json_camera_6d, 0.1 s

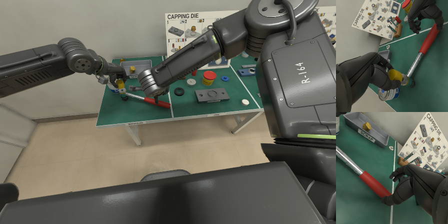R -44 -71 544, -2 55 83, 21 -81 54, 52, tips 12 7 105, 20 72 106, 5 71 105, -9 34 56, -18 33 50. L -216 -130 516, -15 48 86, -59 66 -47, 17, tips 13 -18 104, 13 -57 106, 6 -38 53, -9 -36 47, -18 -35 43. Base. Camera 485, 0 -55 -84
{"right": {"position": [-0.044, -0.071, 0.544], "rotation": [-0.978, -0.184, 0.103, 0.210, -0.814, 0.541], "gripper": 0.052, "thumb": [0.012, 0.007, 0.105], "index": [0.020, 0.072, 0.106], "middle": [0.005, 0.071, 0.105], "ring": [-0.009, 0.034, 0.056], "little": [-0.018, 0.033, 0.050]}, "left": {"position": [-0.216, -0.130, 0.516], "rotation": [0.793, 0.580, -0.187, -0.591, 0.658, -0.466], "gripper": 0.017, "thumb": [0.013, -0.018, 0.104], "index": [0.013, -0.057, 0.106], "middle": [0.006, -0.038, 0.053], "ring": [-0.009, -0.036, 0.047], "little": [-0.018, -0.035, 0.043]}, "base": [0.000, 0.000, 0.000]}

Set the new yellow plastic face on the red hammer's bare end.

{"right": {"position": [-0.044, -0.070, 0.546], "rotation": [-0.977, -0.182, 0.109, 0.212, -0.815, 0.539], "gripper": 0.052, "thumb": [0.012, 0.007, 0.105], "index": [0.020, 0.072, 0.106], "middle": [0.005, 0.071, 0.105], "ring": [-0.009, 0.034, 0.055], "little": [-0.018, 0.033, 0.050]}, "left": {"position": [-0.216, -0.129, 0.517], "rotation": [0.784, 0.593, -0.182, -0.601, 0.653, -0.460], "gripper": 0.002, "thumb": [0.014, -0.032, 0.101], "index": [0.015, -0.042, 0.101], "middle": [0.006, -0.038, 0.052], "ring": [-0.009, -0.035, 0.047], "little": [-0.018, -0.035, 0.043]}, "base": [0.000, 0.000, 0.000]}
